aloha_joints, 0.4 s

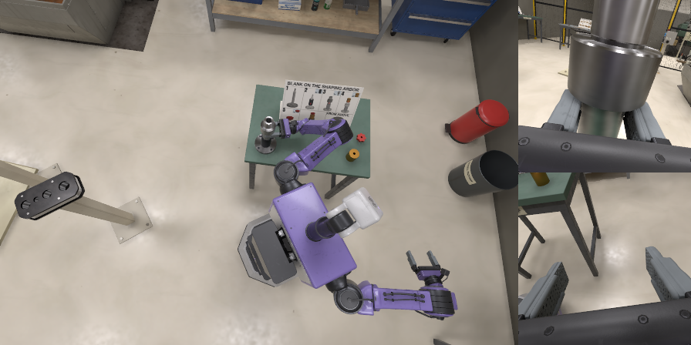R joints 106 26 -11 73 99 -85 58, 574 -314 114, 37 80 -46, 91 -42 0, 94. L joints 99 11 -36 97 -1 -92 -3, 148 568 183, -96 28 4, 28 96 -1, 48. Torso joints 780. Base. Camera -191 24 1448, 16 26 -95, 91 -41 3
[1.727, 0.186, -0.622, 1.695, -0.025, -1.612, -0.055, 0.51, 1.853, 0.445, -0.192, 1.276, 1.733, -1.476, 1.005, 1.00, 0.780, 0.000, 0.000, 0.000]

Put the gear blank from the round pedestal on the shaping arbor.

[1.701, 0.183, -0.613, 1.683, -0.017, -1.608, -0.044, 0.40, 1.846, 0.451, -0.190, 1.268, 1.733, -1.483, 1.008, 1.00, 0.781, 0.000, 0.000, 0.000]
